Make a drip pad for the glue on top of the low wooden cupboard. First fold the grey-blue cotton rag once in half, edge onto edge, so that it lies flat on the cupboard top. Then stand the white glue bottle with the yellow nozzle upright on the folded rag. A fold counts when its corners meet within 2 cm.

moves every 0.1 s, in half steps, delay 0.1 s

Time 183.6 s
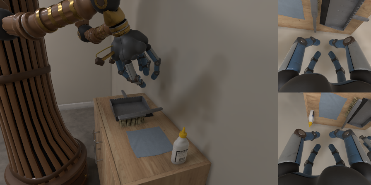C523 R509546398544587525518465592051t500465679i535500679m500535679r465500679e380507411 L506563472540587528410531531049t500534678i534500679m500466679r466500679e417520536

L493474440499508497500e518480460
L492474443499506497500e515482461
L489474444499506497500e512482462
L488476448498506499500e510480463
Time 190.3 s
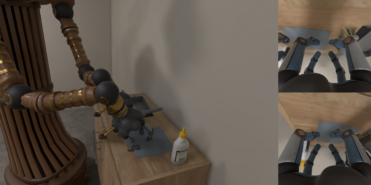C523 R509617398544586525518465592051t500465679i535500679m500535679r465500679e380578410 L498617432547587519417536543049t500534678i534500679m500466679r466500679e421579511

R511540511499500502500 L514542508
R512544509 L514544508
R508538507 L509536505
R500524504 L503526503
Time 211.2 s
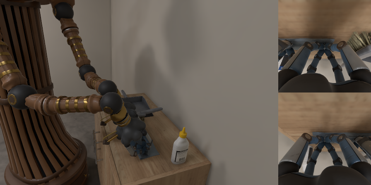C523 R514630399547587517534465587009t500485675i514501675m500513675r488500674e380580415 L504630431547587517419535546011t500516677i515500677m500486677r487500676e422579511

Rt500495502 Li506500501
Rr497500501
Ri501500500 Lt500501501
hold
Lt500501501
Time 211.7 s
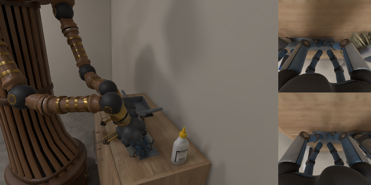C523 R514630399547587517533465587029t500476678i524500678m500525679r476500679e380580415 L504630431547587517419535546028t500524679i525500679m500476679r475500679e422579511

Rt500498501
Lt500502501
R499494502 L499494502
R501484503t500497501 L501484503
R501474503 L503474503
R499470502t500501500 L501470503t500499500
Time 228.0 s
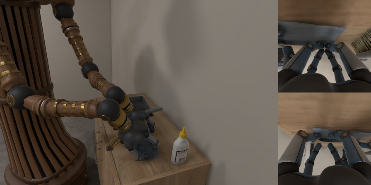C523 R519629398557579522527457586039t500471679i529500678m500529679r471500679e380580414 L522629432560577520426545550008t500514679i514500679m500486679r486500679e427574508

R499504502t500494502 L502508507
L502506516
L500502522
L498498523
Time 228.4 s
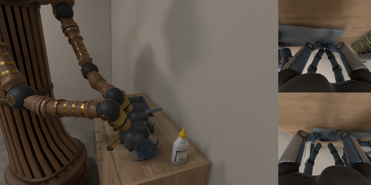C523 R519629398557579522527457586039t500471678i529500678m500529679r471500679e380580414 L522631433561577520426545550008t500513679i514500679m500486679r486500679e427575509

L498498523
L498500521t500501500
L498500521
Rt500493503 L498500523
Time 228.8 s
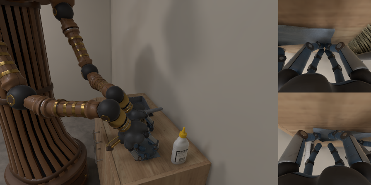C523 R519629398557579522527457586039t500471678i529500678m500529679r471500679e380580414 L521631437561577520426545550008t500513679i514500679m500486679r486500679e425578513

L498498521
L498488516
L498478510
L494472498
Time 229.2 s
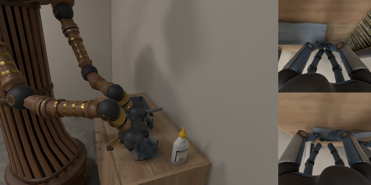C523 R519629398557579522527457586040t500470679i529500678m500529679r471500679e380580414 L521629441561577520426545550009t500514679i514500679m500486679r486500679e424581516

L486470486499498502500
L474476473
L465486463499498504500
L466492466499498504500
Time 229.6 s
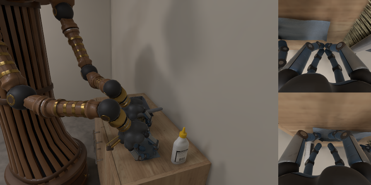C523 R519629398557579522527457586040t500470679i529500678m500529679r471500679e380580414 L517624437560578520425544549009t500514679i514500679m500486679r486500679e424580514

L477492476499498502500e507484481
Rt500493503 L487494489
hold
hold
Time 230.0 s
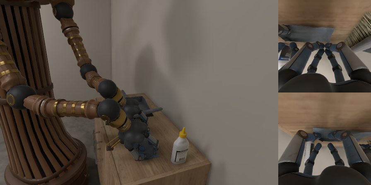C523 R519629398557579522527457586040t500470679i529500678m500529679r471500679e380580414 L513623432558579521424544548009t500514679i514500679m500486679r486500679e425577510

hold
hold
hold
L499500502
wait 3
L495508502500502500500
L493520502500504500500
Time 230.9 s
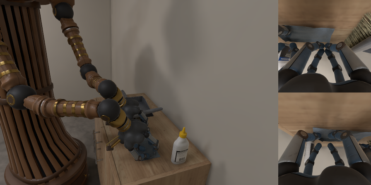C523 R519629398557579522527457586040t500470679i529500678m500529679r471500679e380580414 L513623432558579521424543548009t500514679i514500679m500486679r486500679e424577510

Rt500493502 L492524503500504500500
L492522503500504500500
L497518503
L501514503
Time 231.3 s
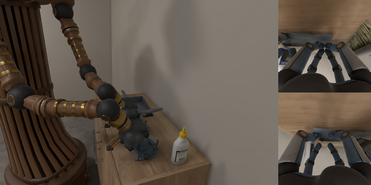C523 R519629398557579522527457586040t500470678i529500678m500529679r471500679e380580414 L511628432559579519425543551009t500514679i514500679m500486679r486500679e423579512

L507506503
L511500504
L511498506
L511500506
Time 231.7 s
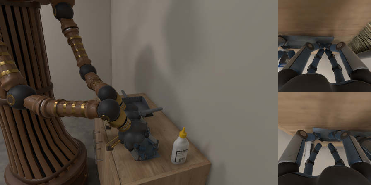C523 R519629398557579522527457586040t500470678i529500678m500529679r471500679e380580414 L513630432559579519425543551009t500514679i514500679m500486679r486500679e423579512

L512498507
Rt500494503 L512498507
L513498505
L511498504
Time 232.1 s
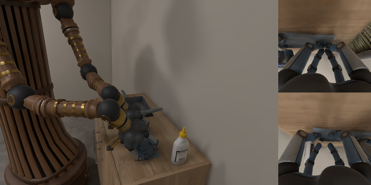C523 R519629398557579522527457586040t500470678i529500678m500529679r471500679e380580414 L515630433559579519425543551009t500514679i514500679m500486679r486500679e424578512

hold
L501498503
hold
hold
L499486504
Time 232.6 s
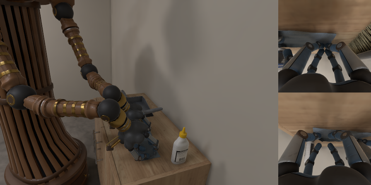C523 R519629398557579522527457586039t500471679i529500678m500529679r471500679e380580414 L517630434559579519426543551009t500514679i514500679m500486679r486500679e425578512

L497474503t500503500i503500500m500498500r497500500
L488474498499502502500t500508500i508500500m500492500r492500500
Rt500494503 L474480494t500513500i514500500m500487500r486500500
L457486488499504502500t500513500i513500500m500486500r487500500
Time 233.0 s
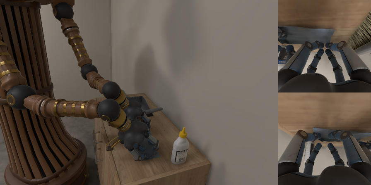C523 R519629398557579522527457586039t500471679i529500678m500529679r471500679e380580414 L515626433558579518426543551017t500519679i518500679m500482679r482500678e425578512

L448490485499504502500t500508500
L444494483499504502500m500495500
L446496484499504504500
L461500490
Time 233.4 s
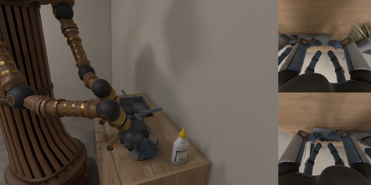C523 R519629398557579522527457586039t500471679i529500678m500529679r471500679e380580414 L504624429558580515427542554039t500529679i529500679m500471679r471500679e421581513

Rt500494502 L478510496
L490518498
L497520501500502500500
L503514503
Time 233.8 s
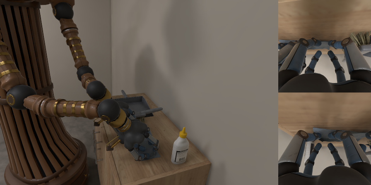C523 R519629398557579522527457586039t500471679i529500678m500529679r471500679e380580414 L499627428557581515427542554039t500529679i529500679m500470679r471500679e418582513

L509508505
L511502504
L513500505
L513498505
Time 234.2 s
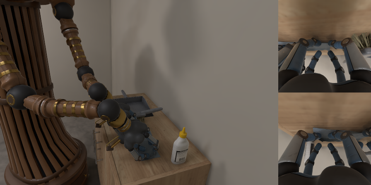C523 R519629398557579522527457586039t500471679i529500678m500529679r471500679e380580414 L502629428557581515427542554039t500529679i529500679m500470679r471500679e419582513

L513498505
L513498505
L515500506
L515500506
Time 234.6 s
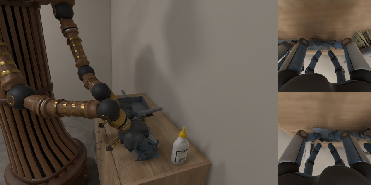C523 R519629398557579522527457586039t500471679i529500678m500529679r471500679e380580414 L505629429557581514427542554039t500529679i529500679m500470679r471500679e420581513

L513498505
Rt500493502
hold
hold
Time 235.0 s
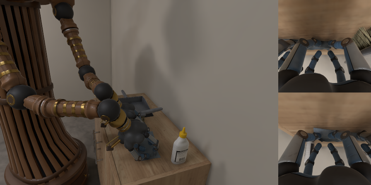C523 R519629398557579522527457586040t500470678i529500678m500529679r471500679e380580414 L507629429557581514427542554039t500529679i529500679m500470679r471500679e421581513

hold
Rt500494503 L505494504
L509492505
L511494506
R499502502 L511500506
R499496502 L507506505
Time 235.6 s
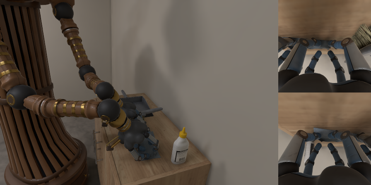C523 R519629398557579522527457586040t500471679i529500678m500529679r471500679e380580414 L509628430557581514427542554039t500529679i529500679m500470679r471500679e422580513

R499490502t500499502i498500501m500497500r503500500 L503510503
R500486500t500508500i493500500m500492500r509500500 L499508502
R500484500t500515499i488500500m500488500r512500500
R499490502501504498500t500516499i487500500m500488500r513500500 Li501500500
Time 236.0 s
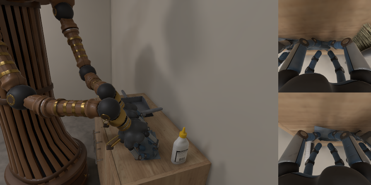C523 R519628397557579522527457586038t500470680i528500679m500527679r473500679e380580414 L510630430557581515427542554038t500528678i529500679m500470679r471500679e422580513

R500498504501506498500t500505498i495500498m500495498r505500498 Lt500502501
R502504505500506500500t500509495i487500493m500487493r514500493
R503504503500506500500t500502500i497500500m500497500r502500500 Lt500503501
R500504504499506497500t500506499i494500498m500494498r506500498 Li502500501
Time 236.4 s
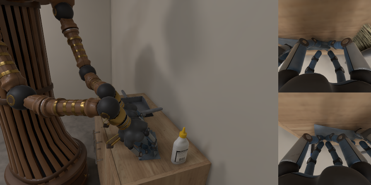C523 R520627398558579521530456585012t500484678i516500677m500516677r485500677e379580415 L510630430557581515427542554038t500528678i529500678m500470679r471500679e422580513

R502504507499508497500t500503499i496500499m500496499r504500498 Lt500504501
R506506507501506498500t500500501i501500501m500501501r499500501
R511508506500504500500t500501500i499500500m500499500r501500500 Lt500504502
R512506507500504500500
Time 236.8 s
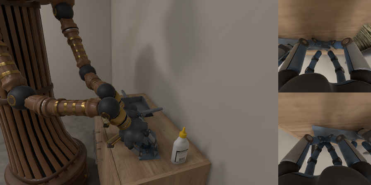C523 R521629398560578518533455583006t500487678i512500677m500513677r488500677e379581417 L510630430557581514427542554039t500529678i529500679m500470679r471500679e422580513

R516502508499504497500t500499500i501500501m500501501r499500501
R519500507 Lt500504502
R519498505501502498500m500501501
R519496505501502496500
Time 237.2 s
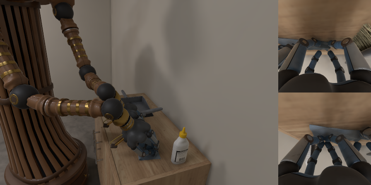C523 R525630399561578516535455583009t500486679i514500678m500514678r487500678e381580417 L510629430557581514427542554039t500529678i530500679m500470679r471500679e422580513

R517500506
R519498507 Lt500505502
R518498505499502497500
R513500501
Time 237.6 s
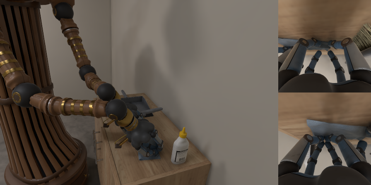C523 R529630400562577516535454582009t500485679i514500678m500514679r487500679e385578417 L510629430557581514427542554039t500529679i530500679m500470679r471500679e422580513

R504504495501500498500
R502502490501500498500
R501500485 Li501499501
R502500484 Lt500505502
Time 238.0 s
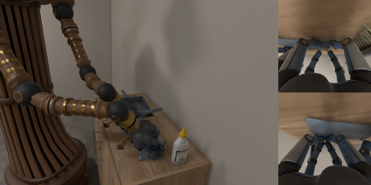C523 R532631399564576516535454582008t500486678i514500678m500514679r487500679e386577416 L510629430557581514427542554039t500529679i530500679m500470679r471500679e422580513

R503500482501502498500t500499501
R503500482 Li501501500
R502500484i500499501
R502500484t500498502 Lt500506502i500501499
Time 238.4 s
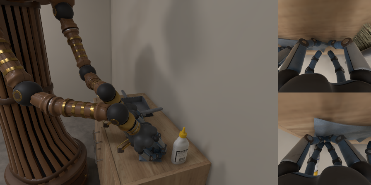C523 R532631395564575516535453581008t500487678i514501678m500514679r486500679e387575415 L510629430557581514427542554039t500529679i531499680m500470679r471500679e422580513

R501496485
R499486491500502500500t500497502
R497476497 Li499500500
R490470505t500499500 Lt500506503
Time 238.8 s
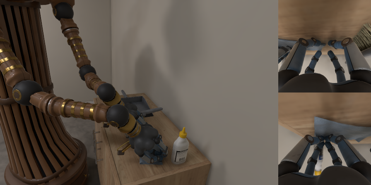C523 R533630391564575516535453581009t500486680i514500679m500514679r486500679e388574413 L510629430557581514427542554039t500530678i530500679m500470679r471500679e422580513

R478470513497498501500t500501499
R464478521499496504500
R456486526500496506500
R459492523498496506500
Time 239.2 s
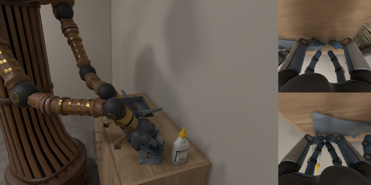C523 R528624393563576515535454581009t500486679i514500679m500514679r486500679e384577414 L510629430557581514427542554039t500530679i530500679m500470679r471500679e422580513

R469494518499496504500
R483496511
hold
hold
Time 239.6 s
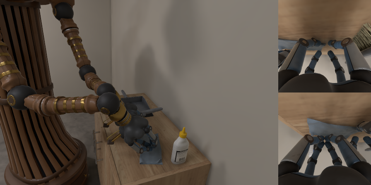C523 R521623397561578516535456583009t500486679i514500679m500514679r486500679e379581416 L510629430557581514427542554039t500530679i530500679m500470679r471500679e422580513

R499498504
Lt500506502
hold
R503498499 L499496504
R510500495500502500500 L499484504
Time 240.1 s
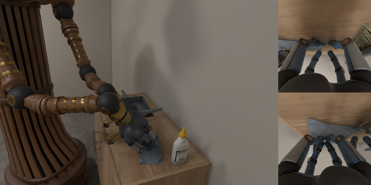C523 R521623397561578516535455583009t500486679i514500679m500514679r486500679e379581416 L510629430557581514427542554040t500530679i530500679m500470679r471500679e422580513

R518502492501506498500 L506476500t500494500i495500500m500505500r505500500
R521502489500508496500 L517476496500502500500t500484498i489500500m500511500r511500500
R521504489500506496500 L531482492501504498500t500484498i488500500m500512500r512500500
R521504489501506496500 L543494489501506496500t500487499i488500500m500512500r512500500
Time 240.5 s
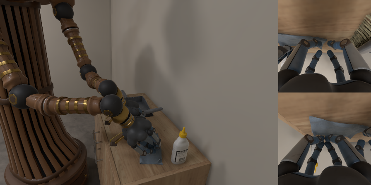C523 R526624394563577514537455581009t500486679i514500679m500514679r486500679e381579415 L513625429557581514428542555028t500524680i524500679m500476679r476500679e423579512

R523504490501508496500 L553498486500506494500t500495498i494500497m500506497r506500497
R521504491500508496500 L554500486500506494500t500498500i498500500m500502500r502500500
R515506493 L552500488500508496500t500498499i496500498m500504498r504500498
R510506497 L547500488500508496500t500493497i489500496m500511496r510500496
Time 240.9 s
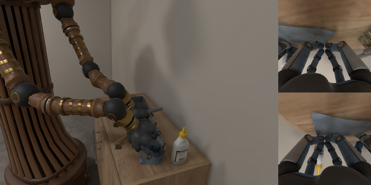C523 R531626391565575512540453579009t500486679i514500679m500514679r486500679e385577415 L525625426561578513432543559012t500516678i516500678m500484678r484500678e429573508

R506506500498502499500 L538504491500506496500t500500501i500501500m500499500r499500500
R504508501 L523510496t500496498i495500497m500505497r505500497
R501506503 L511516500t500501501i502500502m500498502r498500502
R501508503 L504518500t500498499i497500499m500503499r503500499
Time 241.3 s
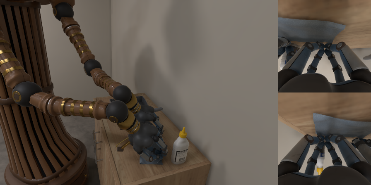C523 R533628390566575511541453578009t500486679i514500679m500514679r486500679e386576415 L532627423563577511435545561006t500513678i512500677m500488677r488500677e433569505

R501510503 L501520503
R503508503 L499518502t500500501i501500501m500499501r499500501
R502506501 L499512502t500501501
R498506495
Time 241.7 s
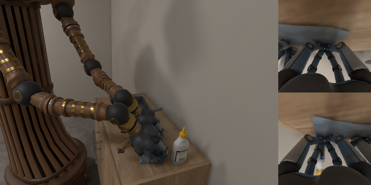C523 R533630391566575511540453579009t500486679i514500679m500514679r486500679e387575415 L533631423563577511435545561006t500512678i512500678m500487678r487500678e433568504

R498504489 Li502500501
R499502485i500500499 Lt500503501
R499502485 Lt500503502i503501501
R499500485t500498501 Lt500504502
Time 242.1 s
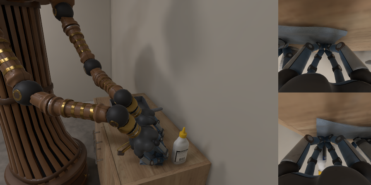C523 R533631388566575511540453578007t500488678i513501679m500514679r486500679e388574414 L533631423563577510435545561007t500512678i513499678m500486679r486500679e433568504

R499498485i501498500
R500500483t500496502 Lt500505502i503502502
R500500483 Lt500505503
R499500485t500496502i501498501 Lt500505503
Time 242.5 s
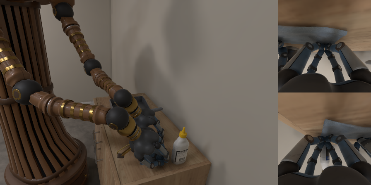C523 R534631384566575511540453579008t500487678i514501678m500514679r486500679e389573412 L533631423563577510435545561007t500512678i513499678m500486679r486500679e433568504

R499500485i501497501 L496504505500500500500t500505503i504502502
R499500485 Lt500506503
R499496485t500496502
R499492487i501496501
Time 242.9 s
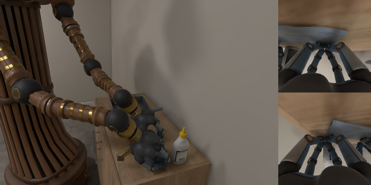C523 R534631381566575511540453578008t500487679i514501679m500514679r486500679e390571411 L533631423563577510435546561007t500513678i513500679m500486679r486500679e433568504

R496482494 Lt500507503
R493468502i500499500 Li504502502
R484466515500500500500t500502499i499502500 Li505502502
R470474529 Lt500507503
